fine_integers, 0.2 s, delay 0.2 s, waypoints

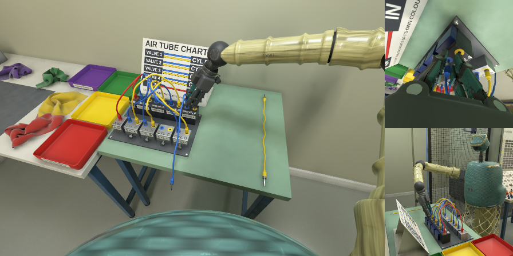R 732 16 931, -9 44 -90, -98 -19 0, 18. Camera 128 1 1447, 65 1 -76, 2 -100 0
73210,1609,93098,-21619,17877,5094,1751

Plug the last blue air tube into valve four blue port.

73213,1834,93657,-23142,19155,2367,1752
